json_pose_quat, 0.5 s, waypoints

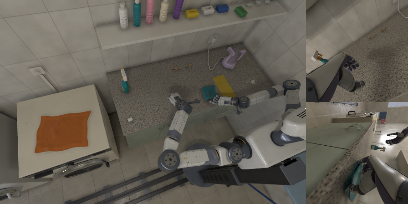R 472 -84 31, 77 -4 -64, -1 100 -7, 47, tips 14 12 124, 21 105 125, 6 44 74, -10 40 66, -21 39 59. L 500 313 162, 8 -11 -99, -100 0 -9, 47, tips 15 -15 125, 21 -78 125, 4 -78 125, -13 -78 122, -28 -80 109. Base. Camera 123 729 1196, 37 -23 -90, -34 -94 10
{"right": {"position": [0.472, -0.084, 0.031], "rotation": [0.422, -0.019, 0.906, -0.028], "gripper": 0.047, "thumb": [0.014, 0.012, 0.124], "index": [0.021, 0.105, 0.125], "middle": [0.006, 0.044, 0.074], "ring": [-0.010, 0.040, 0.066], "little": [-0.021, 0.039, 0.059]}, "left": {"position": [0.500, 0.313, 0.162], "rotation": [0.008, 0.703, -0.708, 0.068], "gripper": 0.047, "thumb": [0.015, -0.015, 0.125], "index": [0.021, -0.078, 0.125], "middle": [0.004, -0.078, 0.125], "ring": [-0.013, -0.078, 0.122], "little": [-0.028, -0.080, 0.109]}, "base": [0.000, 0.000, 0.000]}

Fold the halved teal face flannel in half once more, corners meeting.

{"right": {"position": [0.469, -0.084, 0.033], "rotation": [0.420, -0.014, 0.907, -0.018], "gripper": 0.045, "thumb": [0.014, 0.017, 0.124], "index": [0.018, 0.100, 0.125]}, "left": {"gripper": 0.048}}
